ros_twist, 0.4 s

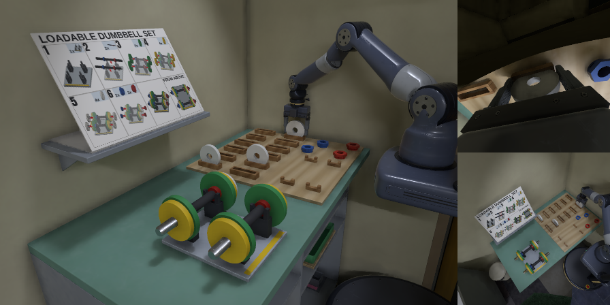R 574 -275 50, 0 0 -100, -100 1 0, 89. Base. Camera 25 1067 517, 53 -76 -37, -83 -56 -3

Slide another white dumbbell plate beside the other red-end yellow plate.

twist: {linear: {x: -0.001, y: 0.002, z: 0.033}, angular: {x: 0.00, y: 0.00, z: 0.00}}
gripper: {position: 0.079}
cmd_vel: {linear: {x: 0.000, y: 0.000}, angular: {z: 0.000}}
